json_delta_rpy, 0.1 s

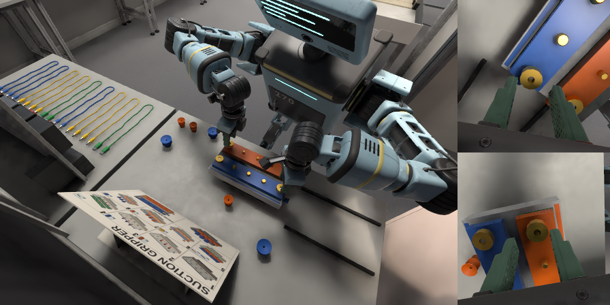R 436 -74 145, 2 -1 -100, -98 -22 -1, 37. L 453 164 144, -1 0 -100, -80 -60 1, 38. Base. Camera 807 221 729, -45 -36 -82, -66 75 3

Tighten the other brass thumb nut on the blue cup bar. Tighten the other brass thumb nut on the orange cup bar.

{"right": {"position": {"x": -0.4, "y": -0.4, "z": 0.1}}, "left": {"position": {"x": 0.5, "y": 0.4, "z": -0.8}}}
